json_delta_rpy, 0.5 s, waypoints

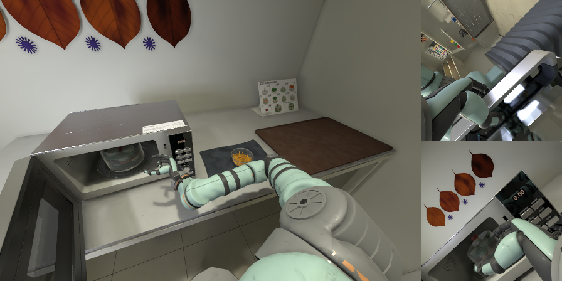R 472 -106 1206, 68 74 2, 74 -68 0, 38, tips 13 5 104, 13 74 106, 5 36 62. L 264 224 1158, 3 -100 -7, 100 3 0, 25, tips 13 -21 104, 17 -58 105, 3 -58 105. Base. Head -38 36. Camera 63 -54 1569, 63 -50 -59, -62 -79 0

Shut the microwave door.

{"right": {"position": {"x": -59.5, "y": -108.0, "z": -0.1}, "rotation": {"roll": 0.0, "pitch": 0.2, "yaw": 8.6}, "thumb": {"thumb_x": 0.3, "thumb_y": -0.5, "thumb_z": 0.0}, "index": {"index_x": 0.0, "index_y": 0.1, "index_z": 0.0}, "middle": {"middle_x": 0.0, "middle_y": 0.0, "middle_z": 0.1}}, "left": {"position": {"x": 7.7, "y": -115.4, "z": 2.2}, "rotation": {"roll": 0.0, "pitch": 0.2, "yaw": 10.3}, "thumb": {"thumb_x": 0.1, "thumb_y": 0.1, "thumb_z": 0.0}, "middle": {"middle_x": 0.0, "middle_y": -0.3, "middle_z": 0.1}}, "base": {"forward": 0.2, "left": 0.7, "turn_left": 0.0}}
